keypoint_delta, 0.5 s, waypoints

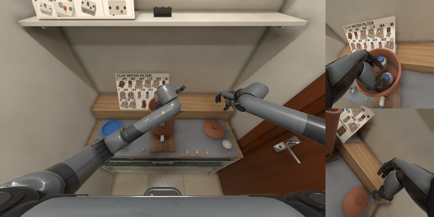R 372 509 458, 9 99 5, -27 -2 96, 52, tips 17 12 124, 27 81 125, 6 81 124, -13 41 66. L 28 500 435, 32 95 3, 57 -16 -81, 17, tips 17 -23 124, 26 -69 125, 6 -44 74, -13 -40 66. Base. Head 0 50. Camera 875, 0 77 64, 100 0 0

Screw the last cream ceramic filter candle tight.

R501500500502500496501500505t500500500i500500500m500500500r500500500 L504540498499501507503500499t500499500i500500500m500500500r500499499 B500500500 E501500
